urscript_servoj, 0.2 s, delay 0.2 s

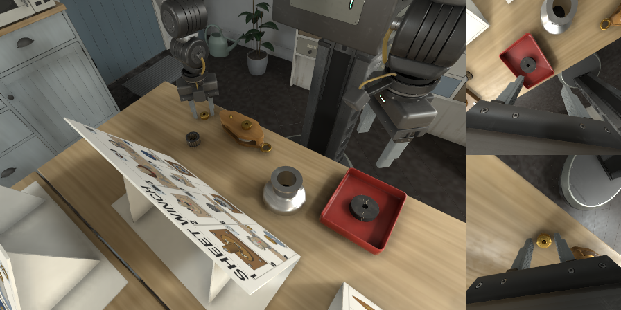R joints 106 15 -126 109 -56 5 -57, 478 -145 18, 0 0 -100, -84 54 0, 42. L joints 129 48 -121 131 -73 19 131, 411 318 173, 0 0 -100, -61 -79 1, 76. Torso joints 723. Base. Camera 795 387 546, -39 -50 -78, -73 68 -8
servoj([1.8474, 0.2694, -2.1976, 1.9080, -0.9692, 0.0845, -0.9899]) # right
rq_move(157) # right
servoj([2.2521, 0.8346, -2.1087, 2.2813, -1.2732, 0.3318, 2.2850]) # left
rq_move(79) # left
set_torso([0.723])
set_base([0.000, 0.000, 0.0000])

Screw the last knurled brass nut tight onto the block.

servoj([1.8377, 0.2688, -2.2004, 1.9039, -0.9662, 0.0755, -0.9895]) # right
set_base([0.000, 0.000, -0.0001])
